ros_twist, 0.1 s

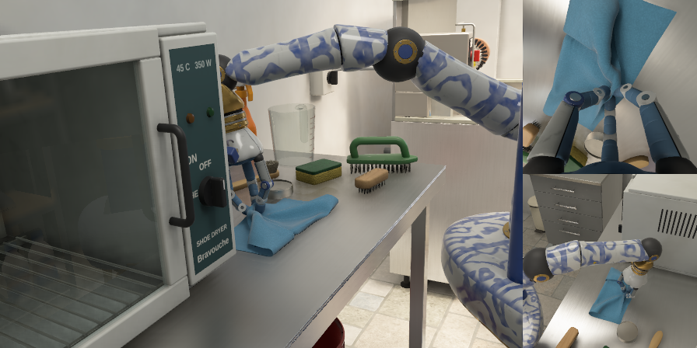R 183 543 32, -18 -17 -97, 71 66 -24, 4, tips 0 -8 146, 10 6 147, -9 6 148. Camera -704 714 374, 93 -20 -30, -23 -97 -7

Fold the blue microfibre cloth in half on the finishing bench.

twist: {linear: {x: -0.055, y: -0.050, z: 0.066}, angular: {x: 0.24, y: -0.22, z: -0.14}}
gripper: {position: 0.002}
thumb: {thumb_x: 0.000, thumb_y: 0.000, thumb_z: 0.000}
index: {index_x: 0.000, index_y: 0.000, index_z: 0.000}
middle: {middle_x: 0.000, middle_y: 0.000, middle_z: 0.000}
